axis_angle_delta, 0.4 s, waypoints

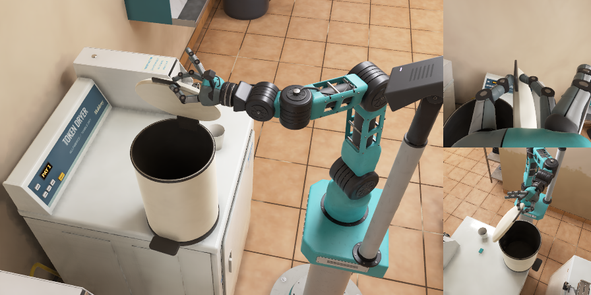R 525 146 582, 100 -9 0, -8 -90 43, 6, tips 0 -11 121, 19 86 108, 0 10 123, -19 86 108. Camera 186 970 1311, 18 -65 -74, -97 -24 -3

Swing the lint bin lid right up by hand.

position: -0.5 -5.5 1.8; rotation: 1.00 -0.10 0.00 13.1; gripper: 0.5; thumb: 0.0 0.2 0.0; index: 0.0 0.0 0.0; middle: 0.0 0.0 0.0; ring: 0.0 0.0 0.0
